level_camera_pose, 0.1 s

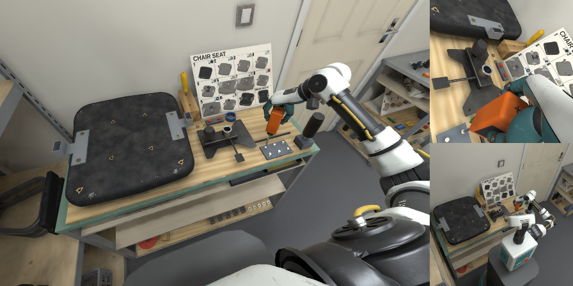R 226 470 493, 1 100 2, -86 0 51, 36, tips 14 21 124, 25 71 125, 7 72 126, -10 44 56, -22 42 51. Base. Head -20 50. Camera 677, 0 78 63, 100 0 0
R557617373501600502414500551036t500500500i500500500m500500500r500500500l500500500 B500500500 E500500

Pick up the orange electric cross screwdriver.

R557618373501600502414500551021t503533489i498483495m499483494l501499501
